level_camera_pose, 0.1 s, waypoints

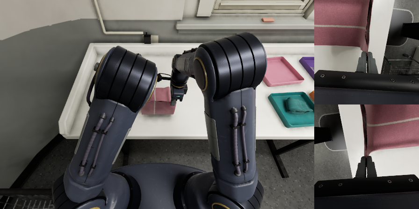R 77 596 410, -9 99 -10, 0 10 99, 2. L -69 598 410, 9 99 -11, 0 -11 -99, 2. Base. Head 0 56. Camera 748, 0 83 56, 100 0 0
R519649352491599490500510599002 L483649353509599489500489401002 B500500500 E500500

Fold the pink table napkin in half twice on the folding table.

R519649348491599491500509600001 L483649348509599490500490400000 B514500500 E496498
